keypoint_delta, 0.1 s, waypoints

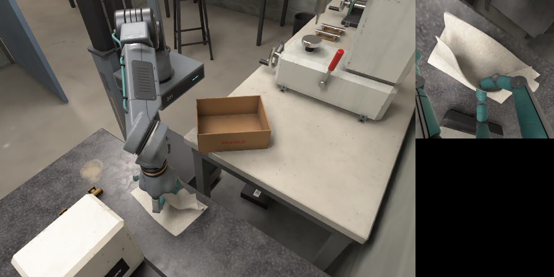R -136 640 366, 0 100 0, 80 0 -60, 66, tips 0 -109 129, 7 -3 131, -6 -3 131. Camera 771, -2 73 68, 100 3 0

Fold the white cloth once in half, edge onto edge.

R502499501494501502501501495t500500500i486499491m514499491
